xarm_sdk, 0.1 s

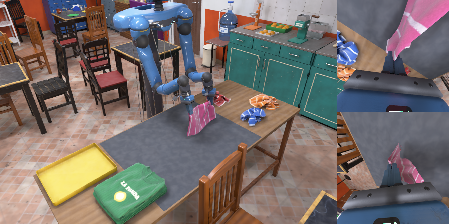R 604 -221 1016, 32 0 -95, -95 0 -32, 2. L 539 62 943, 12 15 -98, -91 -37 -17, 6. Base. Camera 1609 -1225 1981, -65 52 -56, 65 76 -3
right.set_servo_cartesian([603.7, -220.8, 1016.3, -161.1, 0.1, -90.2])
right.set_gripper_position(20)
left.set_servo_cartesian([539.4, 62.5, 943.2, -170.3, 5.2, -67.2])
left.set_gripper_position(59)
base.move(0.0, 0.0, 0.0)

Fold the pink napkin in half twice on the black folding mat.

right.set_servo_cartesian([603.5, -220.8, 1016.5, -161.1, 0.1, -90.2])
right.set_gripper_position(19)
left.set_servo_cartesian([557.2, 74.4, 962.7, -167.9, 7.1, -71.0])
left.set_gripper_position(55)
base.move(0.1, 0.0, 0.0)
